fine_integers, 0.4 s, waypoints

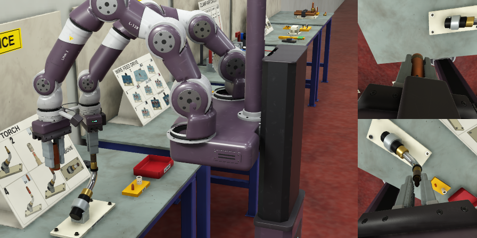R 456 34 1017, 0 0 -100, 71 -71 0, 17. L 424 292 1082, 0 0 -100, -30 -95 0, 25. Base. Camera -404 1474 1668, 34 -88 -32, -93 -36 -1
45622,3411,101722,-29007,-12014,19,1729,42434,29235,108225,31043,-4793,39,2483,0,0,0

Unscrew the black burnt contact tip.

45539,3459,101734,-28965,-12127,41,29,42429,29230,108263,31060,-4795,37,0,-3,2,0
